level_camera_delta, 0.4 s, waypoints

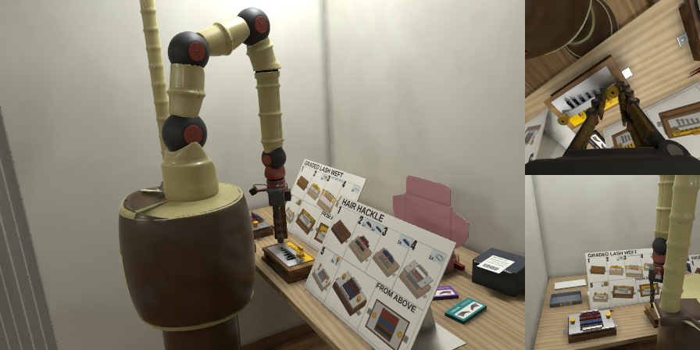R 13 574 1365, 0 100 -1, 11 1 99, 23. Base. Camera 662, -2 25 97, 100 9 0

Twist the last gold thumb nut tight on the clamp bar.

R499500502501610500477 B500500500
